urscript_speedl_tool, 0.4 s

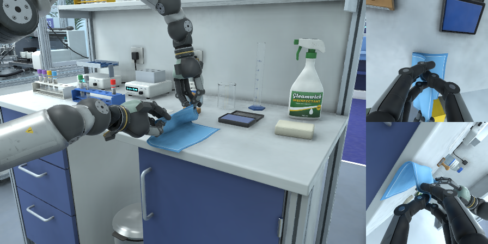R -62 248 769, 54 30 79, -45 -68 57, 0, tips 0 -2 145, 23 -4 144, 0 13 150, -23 -4 144. L 31 240 916, 17 98 -13, 80 -22 -57, 0, tips 0 0 143, 23 7 144, 0 -14 150, -23 4 144. Camera 1176, 0 31 95, 100 0 0

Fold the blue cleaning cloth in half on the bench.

speedl(in_tool([-0.011, -0.076, 0.011, -0.04, -0.02, 1.22]), a=5) # right
rq_move(255) # right
set_thumb([0.000, 0.000, 0.000]) # right
set_index([0.000, 0.000, 0.000]) # right
set_middle([0.000, 0.000, 0.000]) # right
set_ring([0.000, 0.000, 0.000]) # right
speedl(in_tool([0.003, 0.045, 0.065, 0.09, 0.00, 0.05]), a=5) # left
rq_move(255) # left
set_thumb([0.000, 0.000, 0.000]) # left
set_index([0.000, 0.000, 0.000]) # left
set_middle([0.000, 0.000, 0.000]) # left
set_ring([0.000, 0.000, 0.000]) # left
